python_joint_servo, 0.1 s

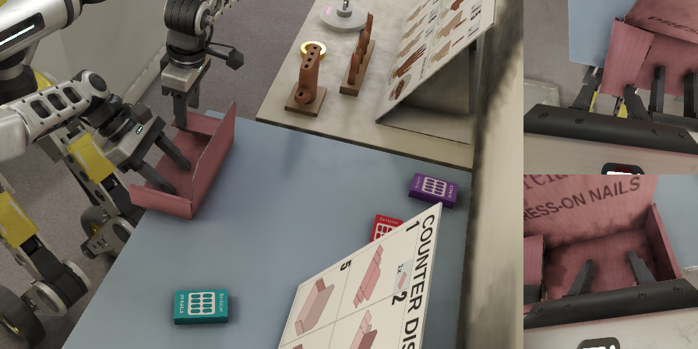R joints 104 11 -111 122 -135 75 -74, 414 43 17, 68 22 -70, 31 -95 0, 56. L joints 90 46 -78 120 101 -100 92, 352 150 63, -7 -3 -100, 30 -95 0, 47. Torso joints 256. Base. Camera 922 -432 753, -38 57 -73, 81 58 3
right.servo_j([1.806, 0.199, -1.932, 2.135, -2.360, 1.305, -1.287])
right.gripper.move(0.056)
left.servo_j([1.573, 0.801, -1.354, 2.086, 1.756, -1.754, 1.612])
left.gripper.move(0.047)
torso.move(0.256)
base.move(0.000, 0.000, 0.000)

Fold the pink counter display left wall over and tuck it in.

right.servo_j([1.793, 0.195, -1.941, 2.119, -2.353, 1.289, -1.296])
left.servo_j([1.572, 0.804, -1.354, 2.082, 1.756, -1.754, 1.606])
